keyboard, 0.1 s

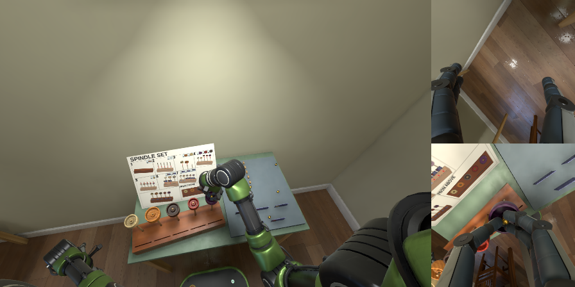R -20 695 315, 0 100 0, 93 0 -37, 1, tips 0 -9 145, 12 9 146, -12 8 146. L -594 976 124, -33 91 25, 67 42 -61, 126, tips 0 75 145, 12 -74 147, -12 -74 147. Base. Head -9 49. Camera 1716, 0 75 66, 100 0 0

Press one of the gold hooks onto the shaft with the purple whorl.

R> f1 x1
